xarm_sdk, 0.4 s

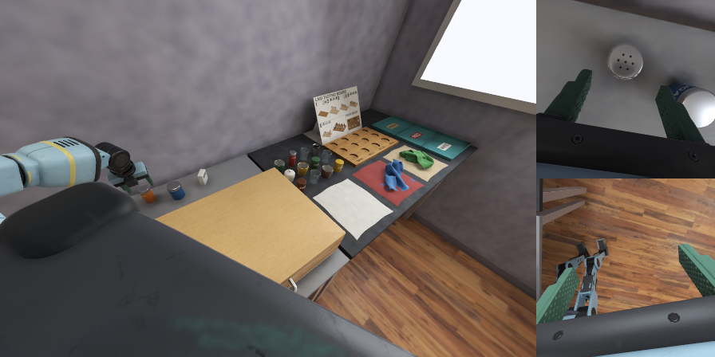R 410 -434 1237, 0 0 -100, 0 -100 0, 110. L 324 741 918, 18 28 -94, 84 -54 0, 72. Base. Head 26 43. Camera 85 36 1448, 66 32 -68, 43 -90 0
right.set_servo_cartesian([409.5, -433.9, 1237.4, -180.0, 0.0, 0.1])
right.set_gripper_position(850)
left.set_servo_cartesian([323.9, 740.9, 917.5, -180.0, -19.6, 57.4])
left.set_gripper_position(554)
base.move(0.0, 0.0, 0.0)
head.move(25.7, 43.1)

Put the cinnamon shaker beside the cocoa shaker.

right.set_servo_cartesian([409.3, -434.0, 1237.6, -179.9, 0.0, 0.1])
left.set_servo_cartesian([336.4, 761.9, 869.6, -180.0, -19.8, 57.4])
